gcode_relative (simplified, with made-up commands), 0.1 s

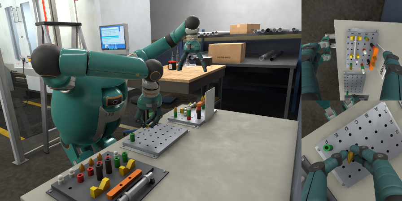R 445 -133 78, -31 25 -92, 51 86 7, 7, tips 0 -17 145, 12 5 145, -12 11 146. L 416 333 226, 0 0 -100, 100 -1 0, 126, tips 0 75 145, 12 -74 147, -12 -74 147. Base. Camera 908 -757 390, -56 78 -27, 82 57 -4

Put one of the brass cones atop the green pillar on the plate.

T1 G91 G1 X-3.4 Y-2.0 Z3.1 A-3.2 B-2.1 C-0.4 S0.0
